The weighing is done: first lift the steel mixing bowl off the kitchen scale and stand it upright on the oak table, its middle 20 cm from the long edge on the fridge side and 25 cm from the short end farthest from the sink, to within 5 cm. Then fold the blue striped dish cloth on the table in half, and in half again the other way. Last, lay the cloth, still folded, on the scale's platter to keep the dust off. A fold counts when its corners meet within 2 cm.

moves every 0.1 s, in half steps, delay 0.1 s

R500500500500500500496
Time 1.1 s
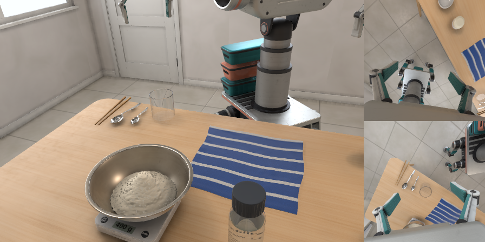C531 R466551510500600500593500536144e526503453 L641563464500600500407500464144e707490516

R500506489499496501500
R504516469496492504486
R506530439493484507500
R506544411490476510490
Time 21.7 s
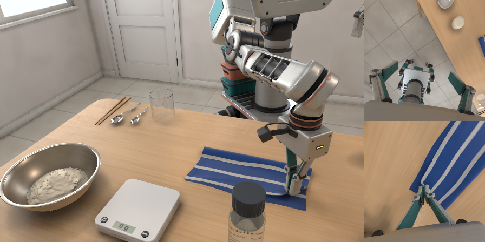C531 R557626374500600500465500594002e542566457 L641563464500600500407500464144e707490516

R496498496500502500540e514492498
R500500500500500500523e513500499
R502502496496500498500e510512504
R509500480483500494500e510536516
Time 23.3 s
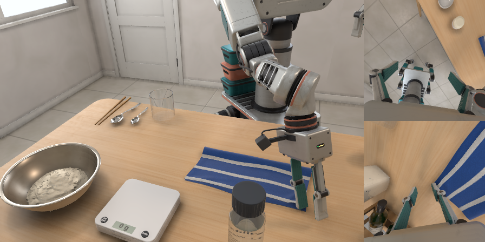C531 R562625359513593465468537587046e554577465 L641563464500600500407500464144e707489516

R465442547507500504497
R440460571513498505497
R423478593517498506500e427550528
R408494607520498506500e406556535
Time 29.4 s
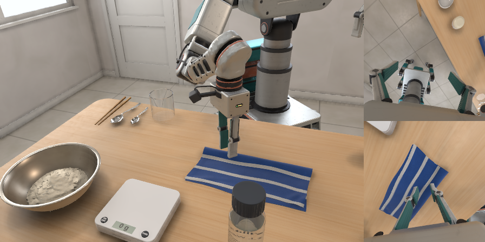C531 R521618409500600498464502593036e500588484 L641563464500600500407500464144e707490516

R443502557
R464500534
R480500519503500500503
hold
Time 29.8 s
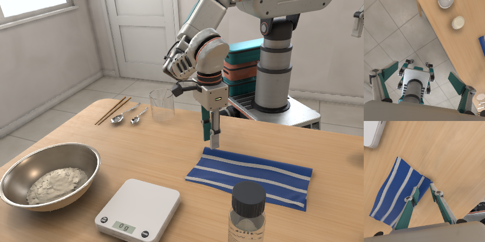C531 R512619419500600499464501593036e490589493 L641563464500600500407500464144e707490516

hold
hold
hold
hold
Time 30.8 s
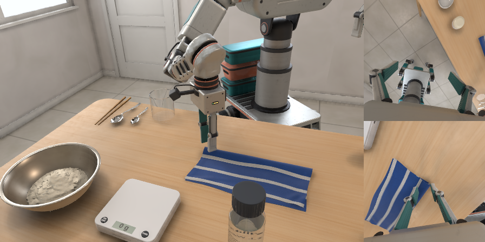C531 R511623420501600500464500593039e492591495 L641563464500600500407500464144e707489516

R500536500
R500528500
hold
hold
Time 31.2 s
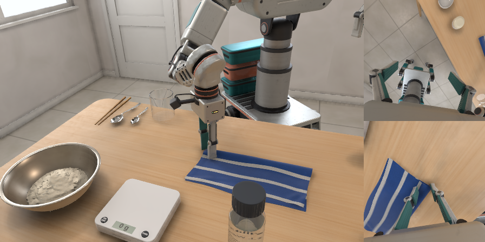C531 R511629420501600500465500594039e495595496 L641563464500600500407500464144e707489516

R500508500
hold
R500508500501500501490
R501508501501500501490
R501508501501500501490
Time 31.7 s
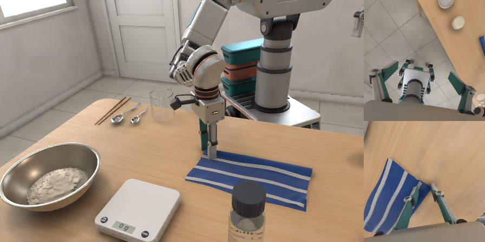C531 R511629420500600500465500594038e495595497 L641563464500600500407500464144e707490516

hold
hold
hold
hold
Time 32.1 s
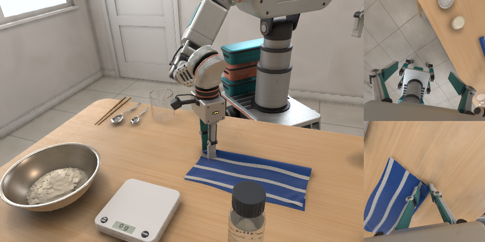C531 R511629420500600500465500594029e495595497 L641563464500600500407500464144e707490516

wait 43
R500508500500500500496
hold
R500510500500500500490
hold
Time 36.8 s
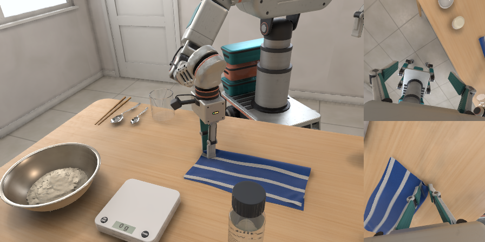C531 R511629420500600499465501594025e495595497 L641563464500600500407500464144e707489516

R500508503503500500493
R499508501
R499508501503500500494
R501508501500500500494
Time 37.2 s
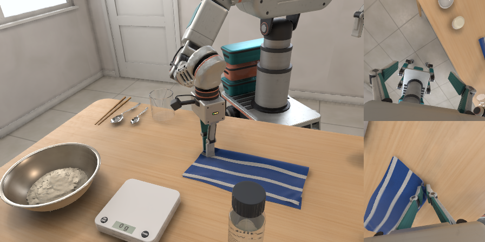C531 R511629420500600500465500594012e495595497 L641563464500600500407500464144e707489516

hold
hold
R501502499
R502492496
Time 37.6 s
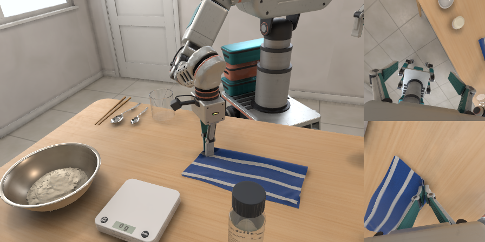C531 R511629420500600499465501594003e496595497 L641563464500600500407500464144e707489516

R503482492
R504474490
R504474490
R503482494
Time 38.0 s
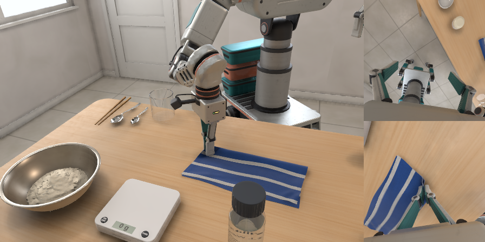C531 R511628419500600500465500594003e495594495 L641563464500600500407500464144e707489516

hold
hold
hold
R509476478
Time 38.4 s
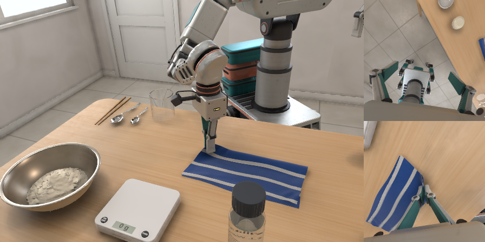C531 R511625418500600500465500594003e494592494 L641563464500600500407500464144e707489516

R518458452
R530458419
R539478399
R545496382
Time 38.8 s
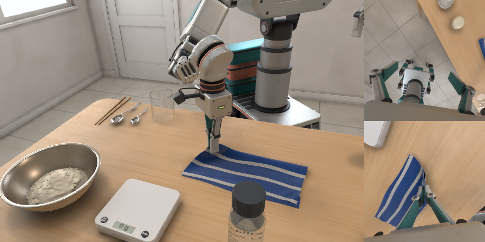C531 R514620410500600500465500594003e495588488 L641563464500600500407500464144e707489516

R552506378500494500500
R568506391499464501500
R583504413497428500500
R605502439497396500500
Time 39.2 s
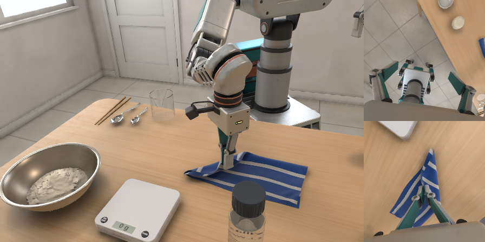C531 R522621392500600502457499590003e511582473 L641563464500600500407500464144e707489516

R621500459497374500500e580482465
R635500485497362500500e574498482
R641502509497354500500e560512496
R636514541497352500500e538532516
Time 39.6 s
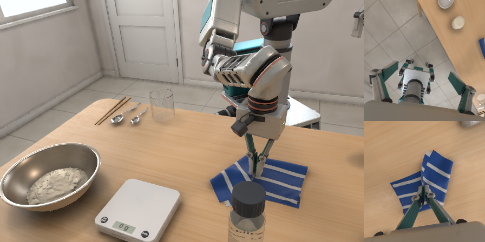C531 R541621386500600501411499545003e524578465 L641563464500600500407500464144e707490516

R623528562499358499500e519544529
R586530556500394497500e508538528
R549520537
hold
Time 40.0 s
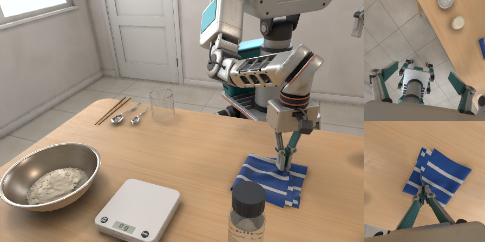C531 R559624394499600500403499477003e529583468 L641563464500600500407500464144e707490516

hold
R501502501
hold
R500500500500500500540
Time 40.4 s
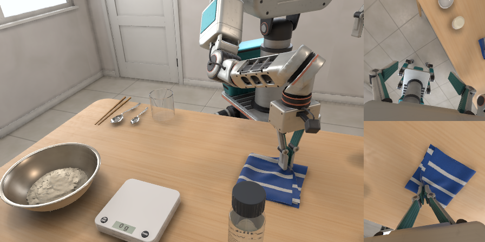C531 R560625395500600500404500471003e528584469 L641563464500600500407500464144e707489516

R500494500500500500540
R500490500500500500540
R499492499500500500531
R500498500
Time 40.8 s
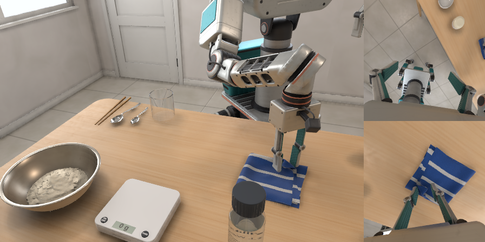C531 R560624395500600500404500470044e528584469 L641563464500600500407500464144e707489516

R513502505501500499500
R528502509503500494500
R539498512503500492500
R546494514503500489500
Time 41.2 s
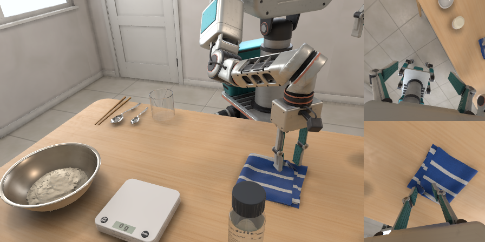C531 R562624396502600501404502470046e529584469 L641563464500600500407500464144e707489516

R548492515505500487500
R545496515505500487500
R538504511503500489500
R531514509502500490500
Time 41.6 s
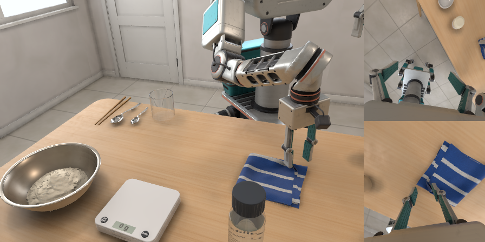C531 R569623398508600503405508471046e532585469 L641563464500600500407500464144e707489516

R520524506
R510528504
R504524502e521514510
R501514501e518510508
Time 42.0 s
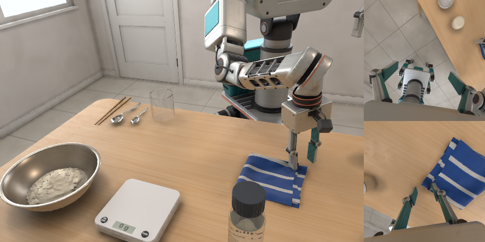C531 R573626399511599503405512471046e535587471 L641563464500600500407500464144e707489516

R500488500e506498497
R497464500e490486487
R490448493500502500500
R482442490499506501505
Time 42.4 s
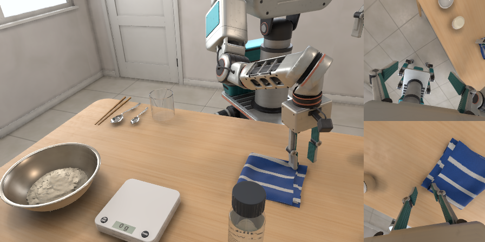C531 R572625399511599503405512471046e536588471 L641563464500600500407500464144e707490516

R474452484497518503500
R468466481496530504509
R460480475493540507500
R455488471493544507504
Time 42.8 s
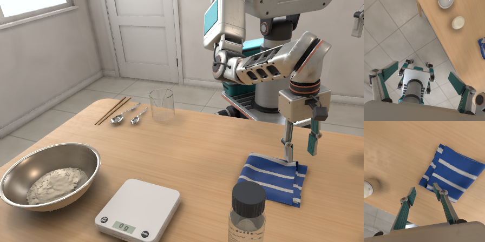C531 R568617397510599500402510480055e533584469 L641563464500600500407500464144e707489516

R451492469491546508500
R451496469491546508504
R450496468491546508500
R450496468491546508504
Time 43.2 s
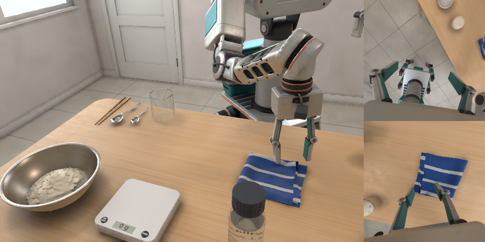C531 R561616392505600494400506504063e533585469 L641563464500600500407500464144e707490516

R448496469491546511500
R450496471491546511503
R453496471491544508500
R454496472491542508500
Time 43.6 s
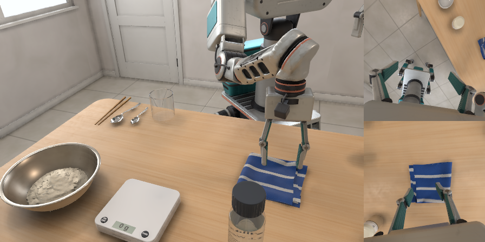C531 R553615387498599489404502529070e534584469 L641563464500600500407500464144e707489516

R468498481494530506500
hold
R493500496
hold
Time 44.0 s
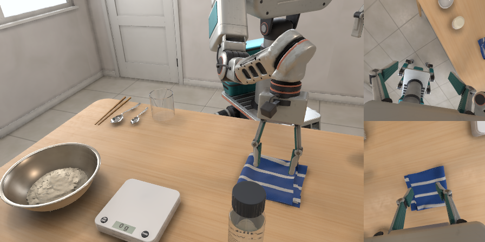C531 R548615384494599487410500544070e536584468 L641563464500600500407500464144e707489516

hold
hold
R502506523504500499507
R506512547507498496516
R507520577513498493500e438528528
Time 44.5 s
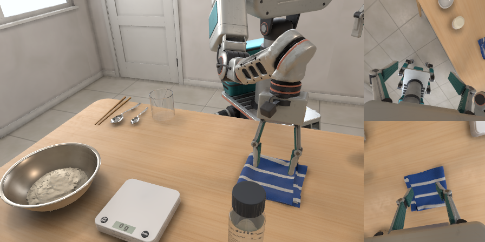C531 R548615384494599487410500544070e536584468 L641563464500600500407500464144e707489516

R508524592516498493524e424528534
R508530598519500491500e419522533
R509536591519500491500e426518532
R508540567
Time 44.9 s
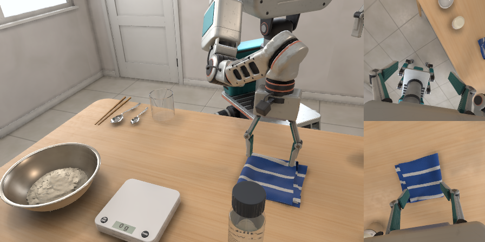C531 R549618397497600493410500543095e526589473 L641563464500600500407500464144e707490516

R507544543510498496500
R508540520
R510532507
R508524500
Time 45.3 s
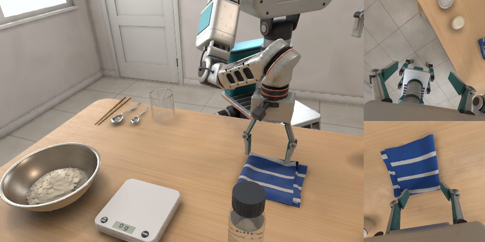C531 R550625405500600499410500543095e522592478 L641563464500600500407500464144e707490516

R509520497
R509518497
R506518497500500500503
R506514497500502500500
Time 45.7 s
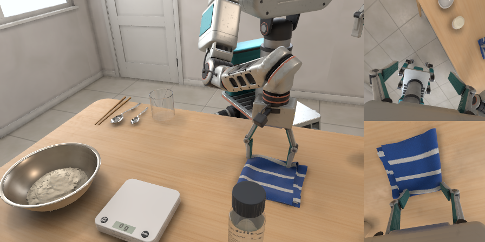C531 R552628405500600500410500543095e525594479 L641563464500600500407500464144e707489516

R503510497500504500506
R503506494
R503504494500504500500
R503504497500504500500
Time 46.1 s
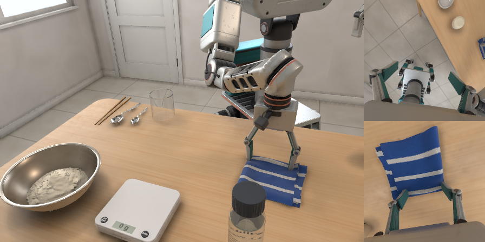C531 R552630405500600500410500544101e527595479 L641563464500600500407500464144e707489516

R501500499
R501482499
R500460497
R493444484496500501500
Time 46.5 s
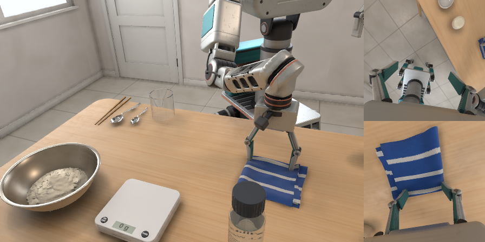C531 R553629404500600500411500545101e527594479 L641563464500600500407500464144e707490516

R484440471494500503500
R470456448489498505500
R458474424484498507500
R450488410481498509500
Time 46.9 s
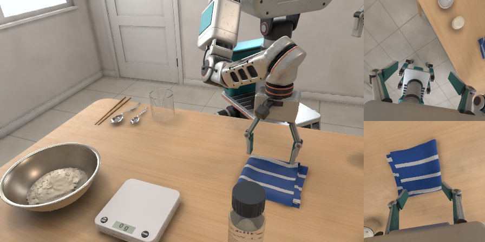C531 R551621401498600497411500545101e524589474 L641563464500600500407500464144e707489516

R447496404479498509500e550486480
R446498403477498511500
R449500405477498511497
R457500417480498511500
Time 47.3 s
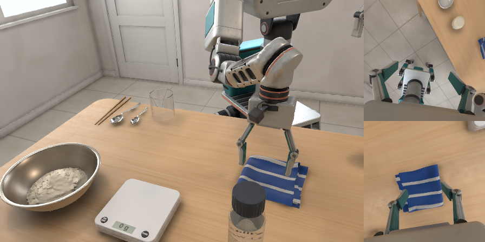C531 R543620386494599488410500544101e531587471 L641563464500600500407500464144e707489516

R466500433483498508500
R478500457
R486500477
hold
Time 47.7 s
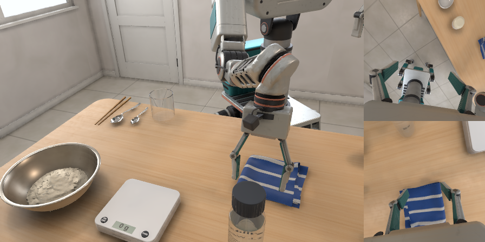C531 R537620375490597479410500543098e536583468 L641563464500600500407500464144e707489516

hold
hold
hold
hold
